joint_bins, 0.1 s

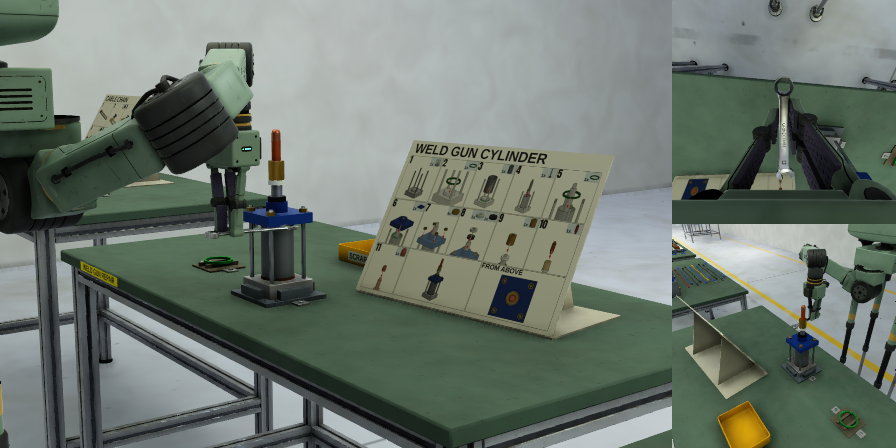R joints 82 105 -62 135 -59 98 -127, 513 -51 160, -1 0 -100, -8 100 0, 12. Torso joints 570. Base. Camera -196 -1355 408, 56 81 -17, 82 -57 0

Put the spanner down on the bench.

131 131 117 127 122 120 164 0 127 128 128 128
